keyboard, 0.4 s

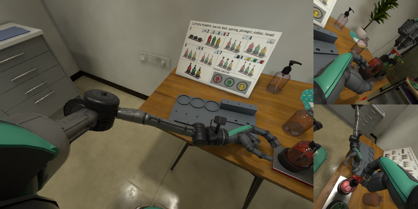R 418 307 180, -4 100 1, -81 -4 59, 4, tips 15 38 124, 24 56 125, 6 56 125, -10 40 66, -21 39 59. L 329 440 194, 72 14 -68, -68 -1 -73, 45, tips 15 -17 124, 24 -77 125, 6 -77 125, -10 -40 66, -22 -39 60. Base. Head 27 39. Camera 1268, -5 73 68, 100 7 0

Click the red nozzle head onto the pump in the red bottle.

R> d1 f4 s1 x1
